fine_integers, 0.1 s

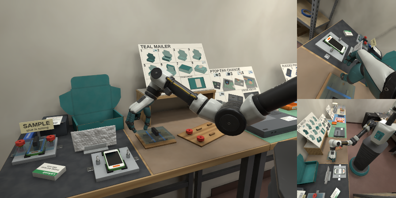R 620 -199 91, 1 1 -100, 64 77 1, 33, tips 15 23 124, 24 71 125, 6 71 125, -10 40 66, -21 39 59. Base. Camera 220 437 427, 47 -84 -27, -87 -48 -1
62016,-19911,9092,10592,29502,133,3345,1491,2265,12436,2360,7120,12522,574,7101,12528,-978,4041,6573,-2090,3887,5941,0,0,0

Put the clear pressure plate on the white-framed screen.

60789,-25853,9560,10596,29534,97,3128,1513,2366,12436,2396,7015,12521,603,6981,12528,-980,4027,6656,-2071,3887,5903,0,2,3
